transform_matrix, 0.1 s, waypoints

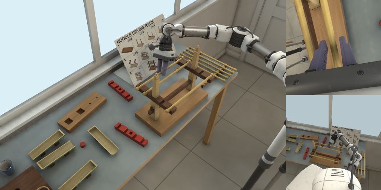R 709 392 193, -34 32 -88, 93 27 -26, 25. Base. Camera -162 963 1100, 61 -32 -72, -47 -88 0
matrix: -0.158 0.926 -0.343 0.709 0.908 0.273 0.318 0.392 0.388 -0.261 -0.884 0.193; gripper: 0.025
base: 0.000 0.000 0.000

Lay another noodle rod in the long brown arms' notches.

matrix: -0.156 0.925 -0.346 0.709 0.904 0.275 0.327 0.392 0.397 -0.262 -0.879 0.194; gripper: 0.022
